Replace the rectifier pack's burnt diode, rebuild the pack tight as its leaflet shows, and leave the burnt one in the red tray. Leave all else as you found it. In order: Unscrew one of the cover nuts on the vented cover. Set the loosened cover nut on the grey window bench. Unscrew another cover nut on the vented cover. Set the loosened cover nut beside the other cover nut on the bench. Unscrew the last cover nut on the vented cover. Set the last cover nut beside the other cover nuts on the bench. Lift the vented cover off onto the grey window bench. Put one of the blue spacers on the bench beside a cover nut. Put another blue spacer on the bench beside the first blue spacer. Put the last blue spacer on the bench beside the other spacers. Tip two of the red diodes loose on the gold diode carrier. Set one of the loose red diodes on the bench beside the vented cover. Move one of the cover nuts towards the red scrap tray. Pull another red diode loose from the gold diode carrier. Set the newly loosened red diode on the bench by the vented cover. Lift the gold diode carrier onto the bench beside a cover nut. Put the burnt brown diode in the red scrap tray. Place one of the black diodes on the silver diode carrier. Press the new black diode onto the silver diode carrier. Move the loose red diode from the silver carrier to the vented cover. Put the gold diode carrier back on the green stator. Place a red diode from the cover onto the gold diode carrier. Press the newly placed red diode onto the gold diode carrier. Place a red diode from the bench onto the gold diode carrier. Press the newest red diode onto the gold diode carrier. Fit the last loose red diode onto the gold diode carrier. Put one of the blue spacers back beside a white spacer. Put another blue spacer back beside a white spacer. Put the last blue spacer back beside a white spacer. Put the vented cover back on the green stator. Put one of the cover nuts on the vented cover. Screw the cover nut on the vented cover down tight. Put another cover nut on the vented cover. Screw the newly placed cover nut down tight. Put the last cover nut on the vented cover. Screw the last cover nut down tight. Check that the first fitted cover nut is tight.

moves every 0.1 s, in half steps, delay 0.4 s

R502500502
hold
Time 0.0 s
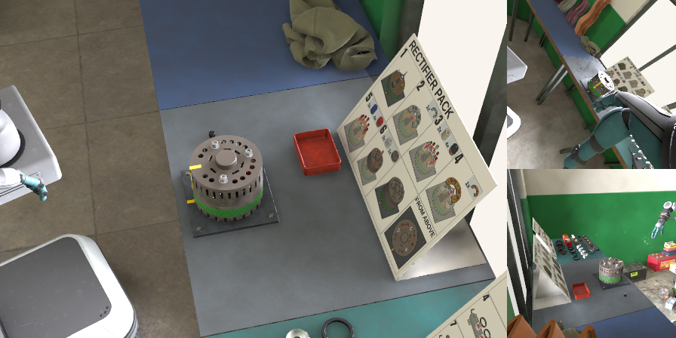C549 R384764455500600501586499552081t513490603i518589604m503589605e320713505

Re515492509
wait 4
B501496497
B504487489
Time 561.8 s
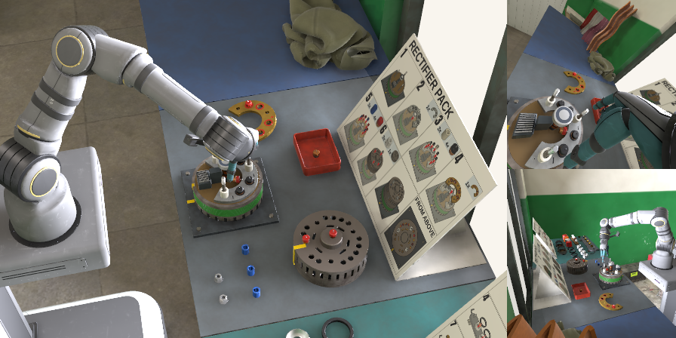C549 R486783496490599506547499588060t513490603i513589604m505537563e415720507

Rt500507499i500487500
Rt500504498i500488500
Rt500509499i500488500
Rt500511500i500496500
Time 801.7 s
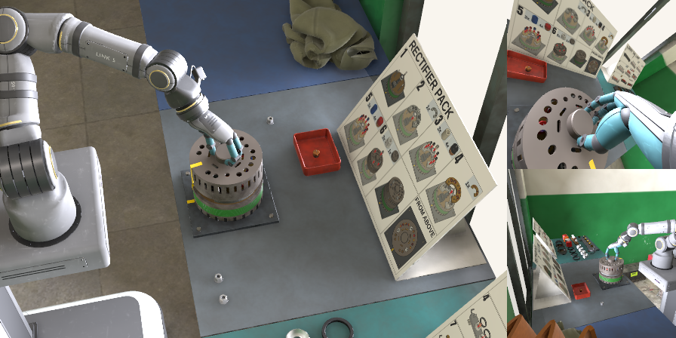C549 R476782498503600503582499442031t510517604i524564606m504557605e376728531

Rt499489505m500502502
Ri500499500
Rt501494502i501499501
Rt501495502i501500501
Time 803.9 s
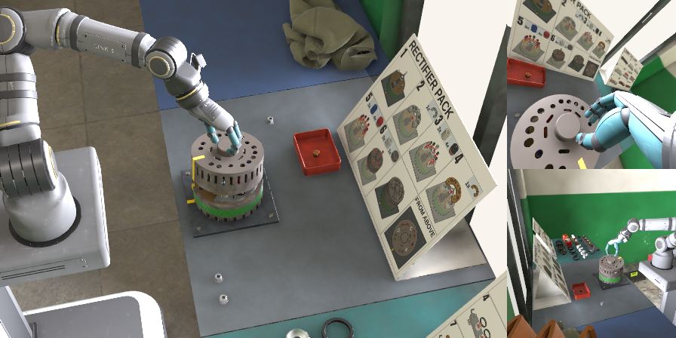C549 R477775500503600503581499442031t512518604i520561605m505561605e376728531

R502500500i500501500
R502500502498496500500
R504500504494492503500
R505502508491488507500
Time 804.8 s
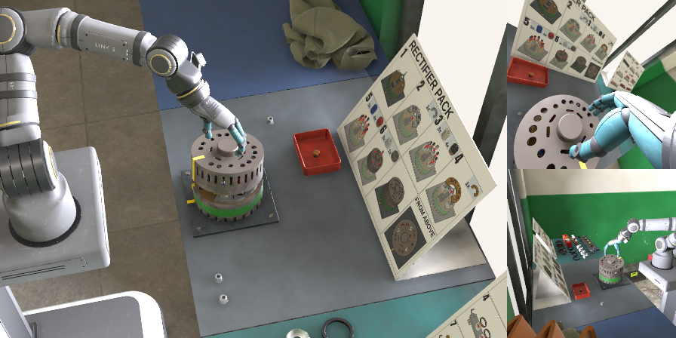C549 R477775501502600500584499446063t512502604i520578605m506577605e376728530

R507508511487482507500
R507510509487482507500
R505512506490488505500
R502514502494494503500
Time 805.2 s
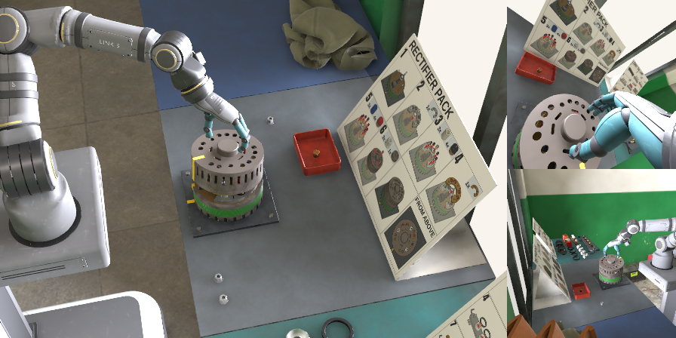C549 R478776503497600492589499455063t512502604i520578605m506577605e377728530

R500514500498498500500
R500516498
R500514496
R501514494
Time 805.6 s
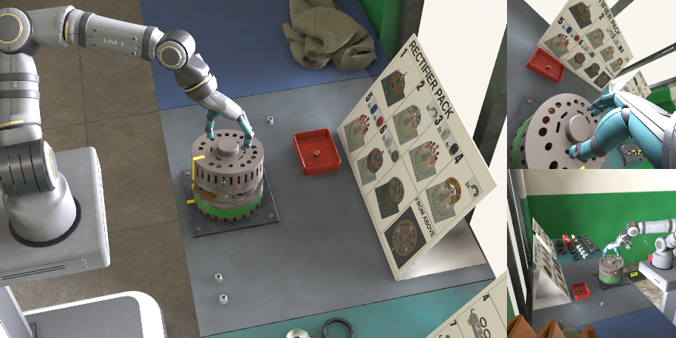C549 R479778505494598483594500465063t512502604i520578605m506577605e378728531

R502510496
R502508496
hold
hold
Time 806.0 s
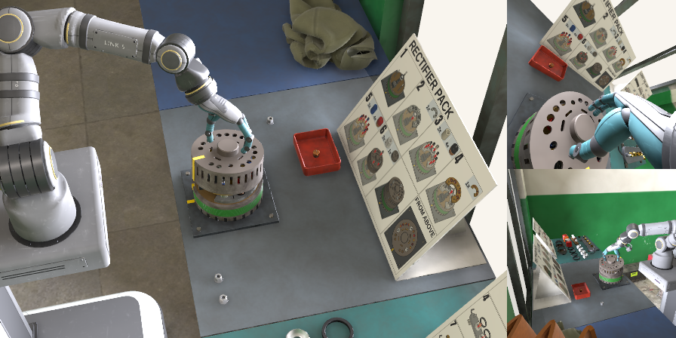C549 R478781505494598482594499466063t512502604i520578605m506577605e378729531

hold
Rt500504500i500497500m500497500
Rt500510500i500491500m500492500
Rt500513500i500488500m500488500
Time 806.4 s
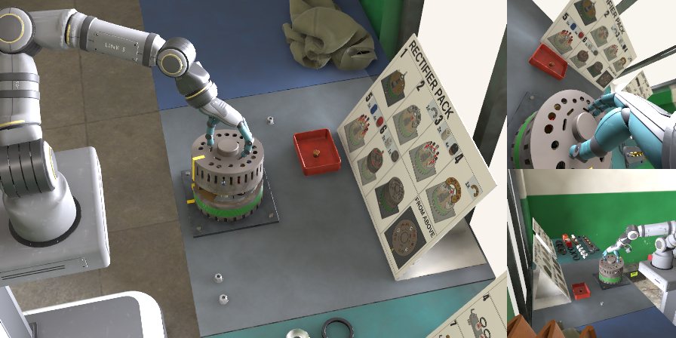C549 R479782504494598482594499466063t512502604i520578605m506577605e378729531

Rt500512500i500488500m500488500
Rt500503500i500495500m500494500
Rt501504500i500499500m500500499
Rt501512498i499497499m500497498
Rt502520496i499493499m500493498
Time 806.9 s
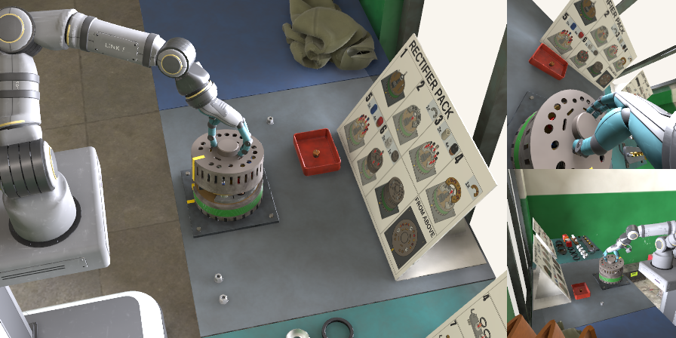C549 R479782504494598482594499466044t512511604i520568605m505568605e378729531

hold
Rt502520496i499489499m500489498
Ri499488498
hold
Ri499489498
hold
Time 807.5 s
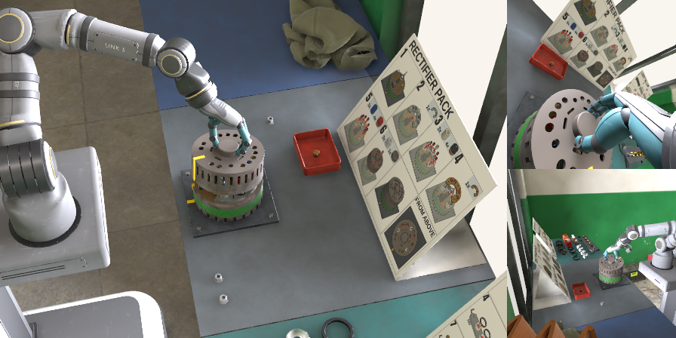C549 R479782504494598482594499466038t513515604i520565605m505565605e378729531

hold
R500500498
R500500496
R499500494502502500500
R499498492504504500500
R499498490506506497500
R499498490508508497500
R499498490508510497500
R499498490510510497500
R499500490508510497500
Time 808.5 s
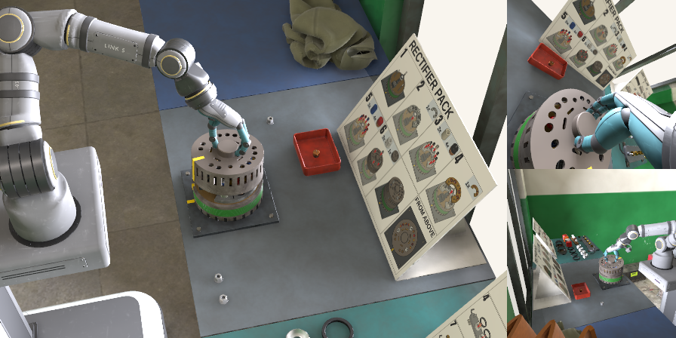C549 R478782503494598483593499464038t513514604i520565605m506565605e378728531

R499500492508510497500
R499500492508510497500
R499498492508510495500
R497498492508510495500t501521495
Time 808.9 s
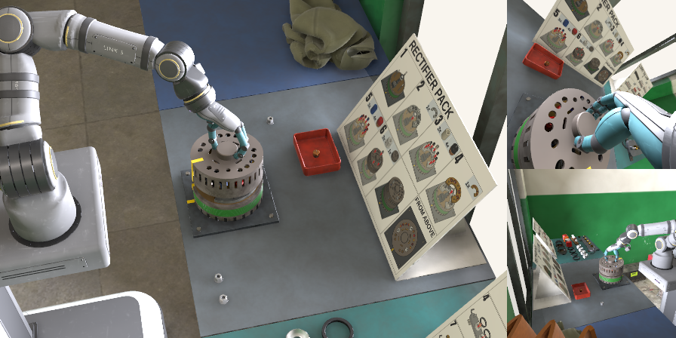C549 R478782502495599488591500460038t513514604i520565605m506565605e378728531

R497500494508510495500
R497500492508510497500
R499500492508508497500
R499500494508508497500
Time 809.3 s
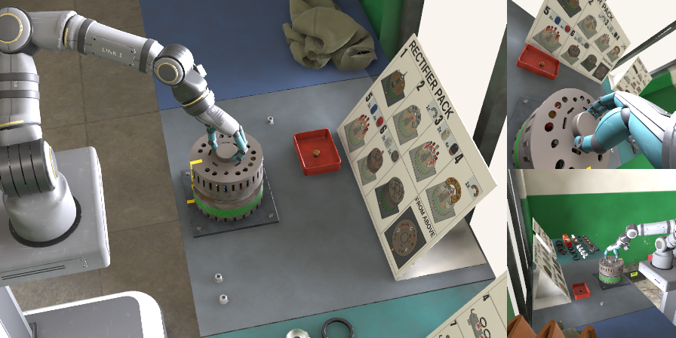C549 R477783501497600494589500454038t513514604i520565605m506565605e378728531

R500500496506506497500
hold
hold
R502498498500502500500
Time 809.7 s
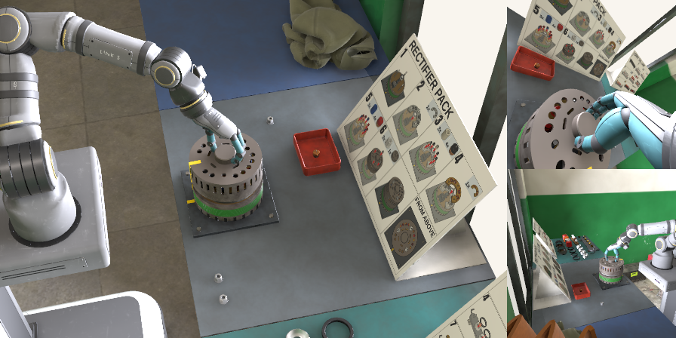C549 R477783500499600499586500448038t512514604i520565605m506565605e377728531

R504498496500504500500
hold
R502500498
R500502500
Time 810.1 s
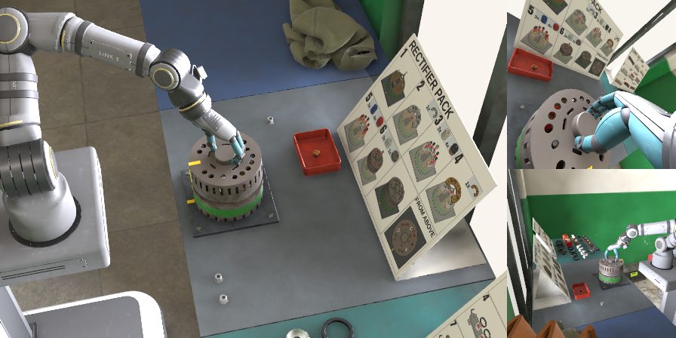C549 R477783500501600501584500446038t512514604i520565605m506565605e377728531

R500504500
R502502498
R502502498
hold
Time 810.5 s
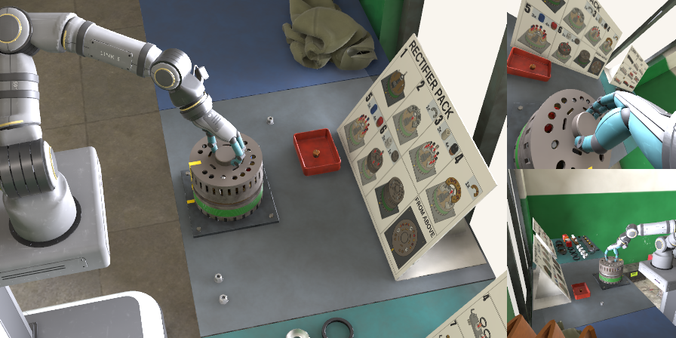C549 R477783499501600501583500445038t512514604i520565605m506565605e378728531

hold
hold
R502500498
R502502498
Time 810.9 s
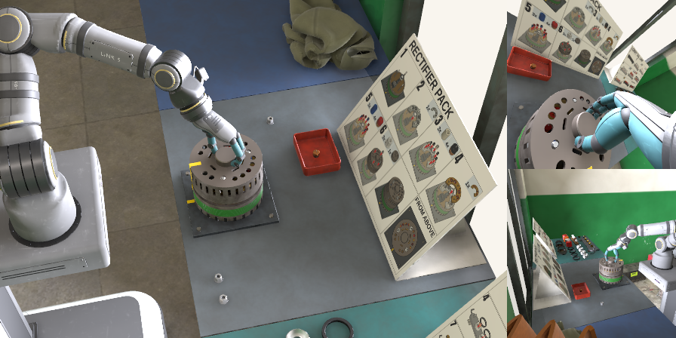C549 R477784500501600501583500445038t512514604i520565605m506565605e378728531

R500504498
R500504498
R500504498
hold
R502502498
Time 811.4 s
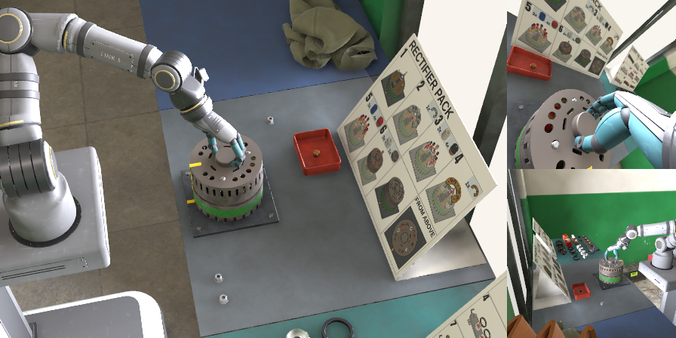C549 R477785500501600501583500445038t512514604i520565605m506565605e378729531

R502502500
hold
hold
Rt503519495i499489498m499489497
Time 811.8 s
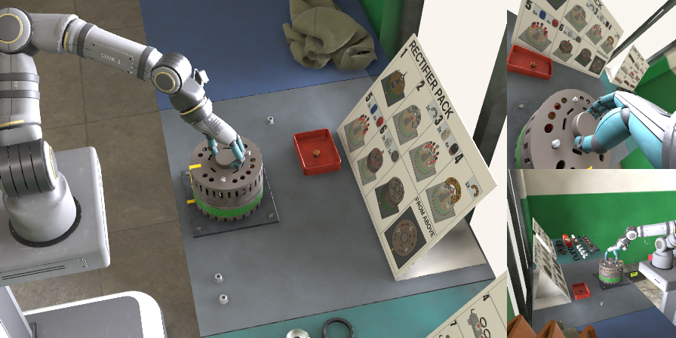C549 R477786499501600501583500445038t512514604i520565605m506565605e378729531

hold
hold
Rt501510498i499495499m500495499
R500498498t500501500i500501500m501501500
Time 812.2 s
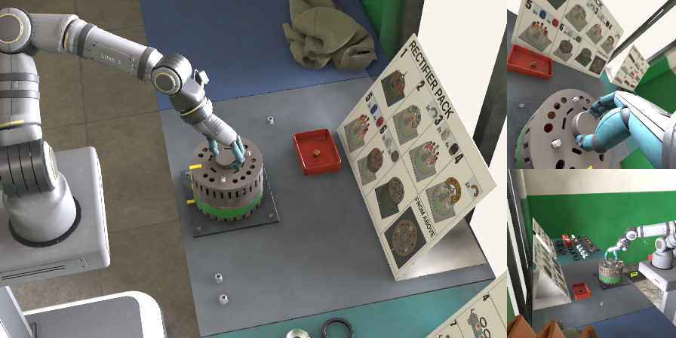C549 R477786499501600501583500445032t512518604i520562605m505563605e378729531

Rt500499500m501502500
Rt500499500i500501500m501502500
Rt500498500i500502500m500503500
Rt500497500i500503500m500503500
Rt501491500i500508500m500508500
Rt501490500i500508500
hold
Rt501496500
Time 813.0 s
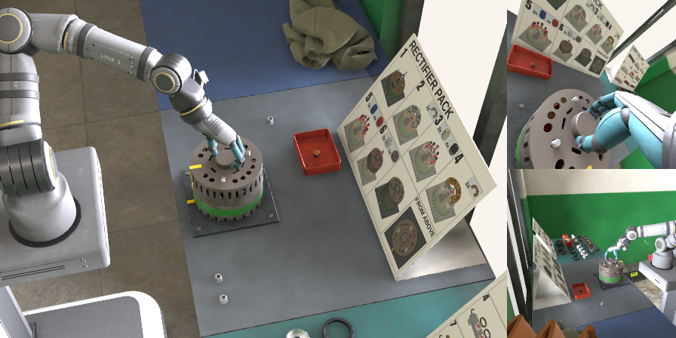C549 R477786499501600501583500445036t511516604i520564605m506565605e378729531

Rm500501500
hold
hold
hold
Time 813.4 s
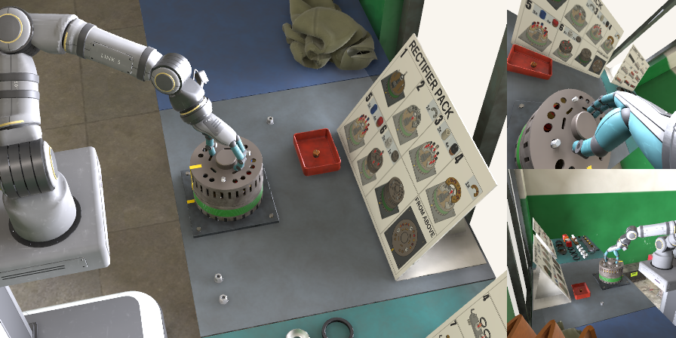C549 R477786499501600501583500445053t512507604i520572605m506573605e378729531

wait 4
R502494500
R502486500
R502476498e496504502
R502470496t500504500i500497500m500497500
R501466490500496500500t500505500m500498500
R501466486500492500500t501511500i499495500m500495500
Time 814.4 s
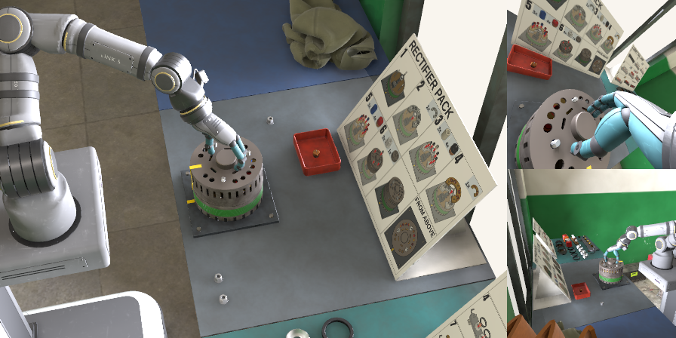C549 R477785500501600501583500445055t513505604i520573605m506573605e378728531

R501478486t500503500i500498500m500499500
R501490492t500499500m500499500
Ri500501500
hold
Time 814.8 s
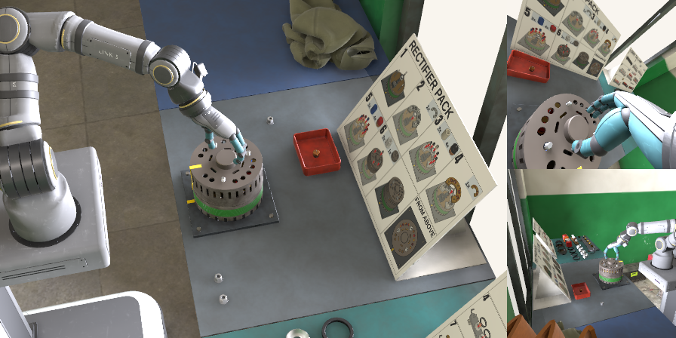C549 R477779498501600501584500447048t513510604i520570605m506571605e377727530

hold
R500500480500496500500t500503500i500499500m500499500
R500500460500494500500t500508500i500496500m500497500
R497502434500488500500t500505500i500495500m500495500
R495506416500486500500t500504500i500495500m500495500
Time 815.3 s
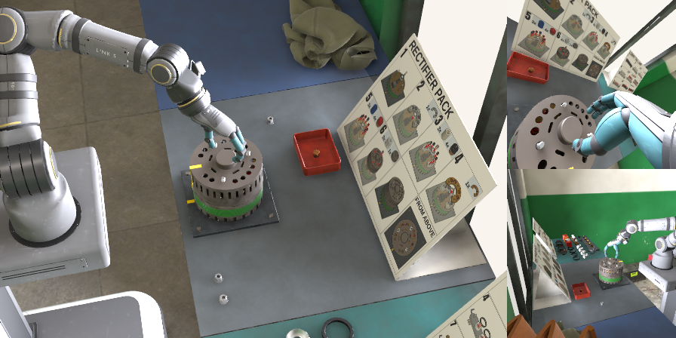C549 R477778498501600501585500448048t513510604i520570605m506570605e377727529

R494512406500482500500t500502500i500495500m500495500
R496516402500482500500t500501500i500499500m500499500e519446430
R494524404500480500500t500506499i500497499m500497499
R492532406500480500500t500503500i500496500m500496500
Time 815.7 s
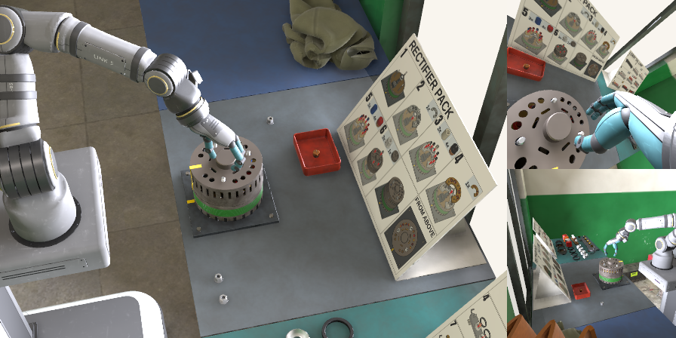C549 R477778490501600501588500452039t513515604i520566605m506567605e378723526

R493544410500482500500t500503500
R494550416500482500500t500502501i500497501m500496501
R494558420498482500500t500503500i500499500m500499500
R495564426498484500500t500508499i500497500m500496499
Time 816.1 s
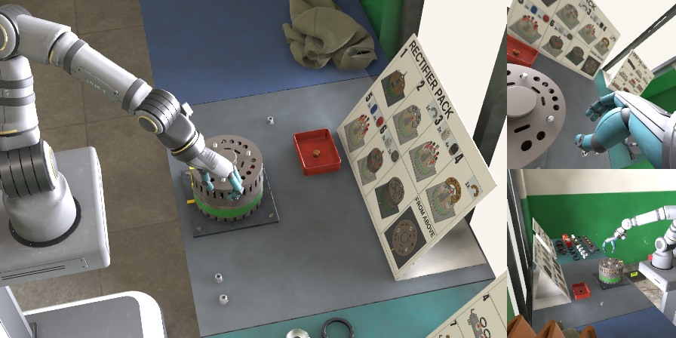C549 R475782470500600502594500465030t513519604i520561605m505562605e382710508

R495572434500486500500t500501500i500498500m500498500
R494576444500488500500t500498500i500499500m500499500
R496572462i500501500
R498564480i500501500m500501500
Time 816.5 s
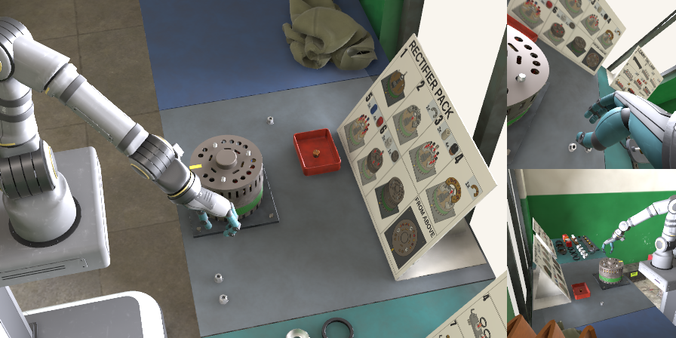C549 R474791457500600501597500475025t513521604i520559605m505559605e386705492

R499548494
R500534500
hold
R500506500
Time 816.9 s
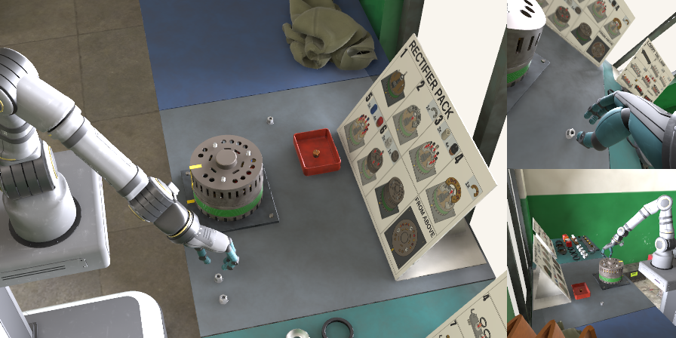C549 R473805447500600502598500481024t513521604i520558605m505557605e391705472

hold
R502500500500498500500
R502500500
hold
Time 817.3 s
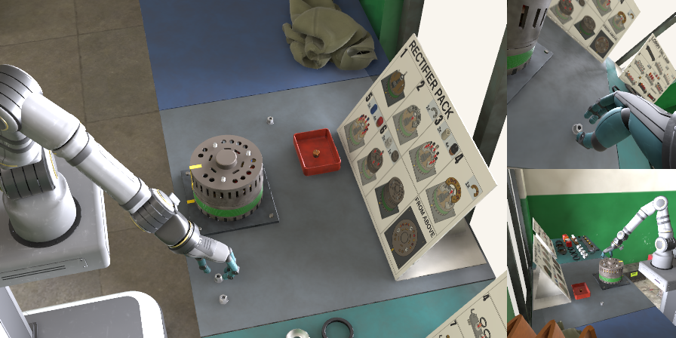C549 R473811447500600501598500481025t513520604i520558605m505558605e394707464

hold
R502502500
R502506500
R502512502
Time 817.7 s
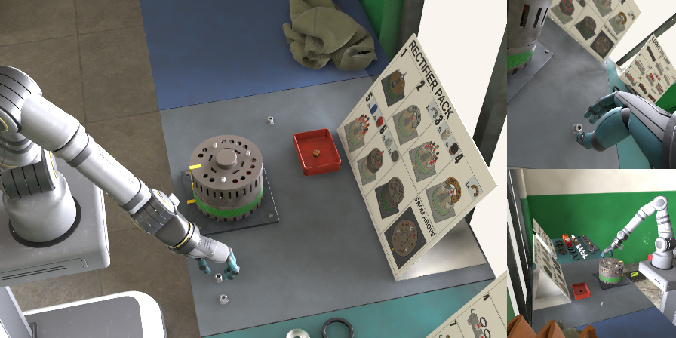C549 R473811447500600501598500482025t513520604i520558605m505558605e394707464

R502516502
R502518502
R502516500
R500514502
R500510502
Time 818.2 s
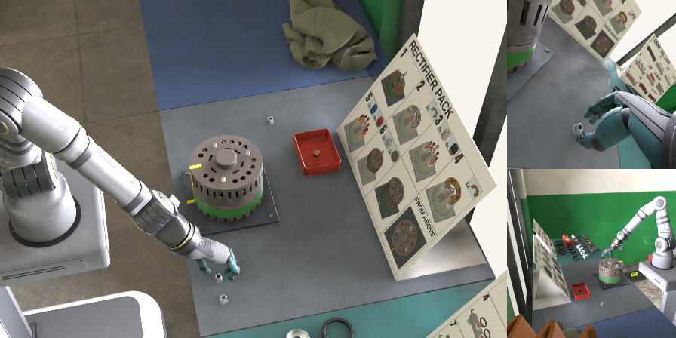C549 R473812447500600501598500482025t513520604i520558605m505558605e394708462

R500506502
R502504500
hold
hold
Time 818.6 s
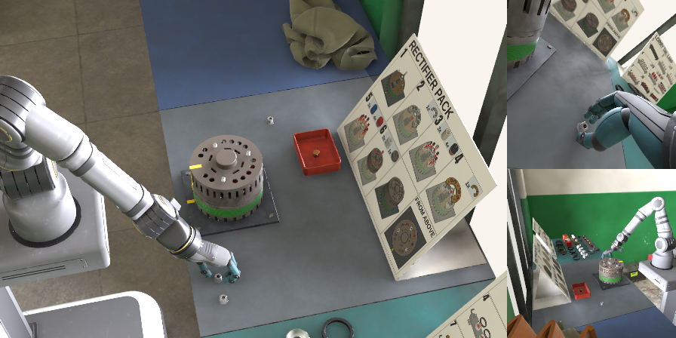C549 R473815447500600501598500482025t513520604i520558605m505558605e396709459

hold
Rt500505500i500495500m500495500
Rt500510500
Ri500495500m500495500
